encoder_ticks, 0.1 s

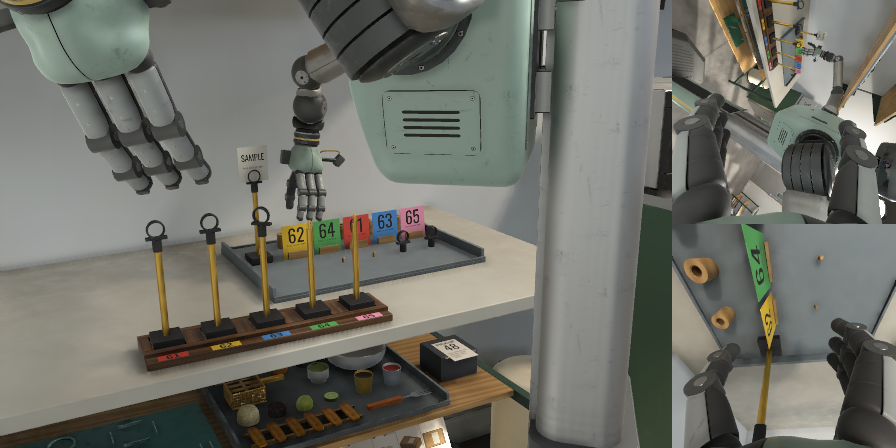R joints 96 69 -124 62 -59 21 -46, 502 -625 135, 11 11 -99, -69 73 0, 105, tips 0 -62 146, 23 60 147, 0 61 147, -23 60 147. L joints 56 142 -61 129 -41 85 -132, 206 365 495, 11 -87 -47, 24 -44 87, 126, tips 0 76 145, 23 -74 147, 0 -74 147, -23 -74 147. Torso joints 894. Base. Camera -89 827 527, 32 -91 -27, -95 -32 -3
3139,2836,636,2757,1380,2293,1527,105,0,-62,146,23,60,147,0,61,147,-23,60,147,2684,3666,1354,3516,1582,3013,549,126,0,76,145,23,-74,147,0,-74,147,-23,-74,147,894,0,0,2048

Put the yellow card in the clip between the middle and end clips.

3104,2800,631,2690,1403,2330,1516,91,0,-57,146,23,49,147,0,51,147,-23,49,147,2684,3667,1354,3516,1582,3014,549,126,0,76,145,23,-74,147,0,-74,147,-23,-74,147,894,0,0,2048
